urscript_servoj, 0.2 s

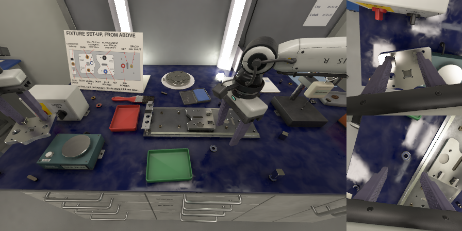R joints 110 40 -112 105 -77 78 -46, 449 -182 101, 0 -1 -100, 96 28 0, 76. L joints 111 65 -112 77 99 -90 25, 489 486 127, 0 1 -100, 27 -96 -1, 58. Torso joints 375. Base. Head 0 46. Camera 151 0 486, 70 0 -72, 0 -100 0
servoj([1.9245, 0.7008, -1.9569, 1.8327, -1.3501, 1.3631, -0.7993]) # right
rq_move(104) # right
servoj([1.9381, 1.1411, -1.9508, 1.3412, 1.7202, -1.5633, 0.4394]) # left
rq_move(140) # left
set_torso([0.375])
set_base([0.000, 0.000, 0.0000])
set_head([-0.0018, 0.7973])

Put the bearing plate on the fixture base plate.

servoj([1.9176, 0.7018, -1.9612, 1.8348, -1.3578, 1.3548, -0.7974]) # right
servoj([1.9296, 1.1047, -1.9432, 1.4328, 1.7364, -1.5436, 0.6782]) # left
rq_move(160) # left
set_torso([0.379])
set_base([0.000, 0.000, 0.0002])
